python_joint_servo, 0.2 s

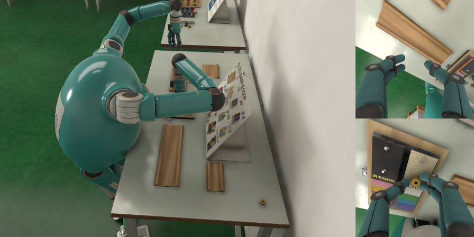R joints 103 33 -69 114 89 -95 -165, 352 28 911, -1 0 -100, -3 -100 0, 20, tips 0 -19 146, 12 18 147, -12 18 147. L joints 80 89 -35 102 -79 109 -46, 450 380 1042, 0 0 -100, 13 -99 0, 40, tips 0 29 145, 12 -28 146, -12 -28 146. Torso joints 430. Base. Camera -58 -1113 1813, 26 72 -64, 94 -33 1
right.servo_j([1.801, 0.568, -1.201, 1.989, 1.557, -1.651, -2.884])
right.gripper.move(0.020)
right.move_thumb(0.000, -0.019, 0.146)
right.move_index(0.012, 0.018, 0.147)
right.move_middle(-0.012, 0.018, 0.147)
left.servo_j([1.392, 1.557, -0.613, 1.784, -1.371, 1.899, -0.801])
left.gripper.move(0.040)
left.move_thumb(0.000, 0.029, 0.145)
left.move_index(0.012, -0.028, 0.146)
left.move_middle(-0.012, -0.028, 0.146)
torso.move(0.430)
base.move(0.000, 0.000, 0.000)

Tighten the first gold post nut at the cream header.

right.servo_j([1.801, 0.569, -1.201, 1.988, 1.557, -1.651, -2.883])
right.gripper.move(0.014)
right.move_thumb(0.000, -0.013, 0.146)
right.move_index(0.012, 0.013, 0.147)
right.move_middle(-0.012, 0.013, 0.147)
left.move_thumb(0.000, 0.029, 0.146)
left.move_index(0.012, -0.027, 0.146)
